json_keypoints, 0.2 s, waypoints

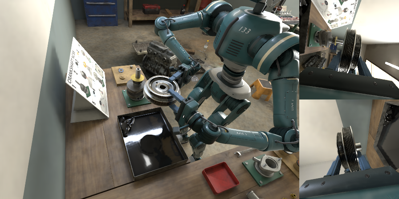R 444 91 253, 87 48 1, 2 -1 -100, 47. L 479 166 253, 30 -95 2, -2 1 100, 47. Base. Camera 763 573 699, -31 -65 -70, -94 33 11
{"right": {"points": [339.3, 33.2, 252.1, 443.7, 91.8, 286.4, 444.8, 90.9, 219.5]}, "left": {"points": [443.7, 280.2, 250.5, 478.8, 166.1, 286.0, 480.1, 165.3, 219.0]}, "base": [0.0, 0.0, 0.000]}

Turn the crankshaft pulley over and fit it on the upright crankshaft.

{"right": {"points": [357.5, -19.3, 270.9, 459.4, 42.3, 303.1, 461.4, 42.6, 246.2]}, "left": {"points": [450.5, 232.7, 269.1, 488.8, 119.8, 300.8, 491.5, 119.1, 243.9]}, "base": [-0.1, 0.0, 0.000]}
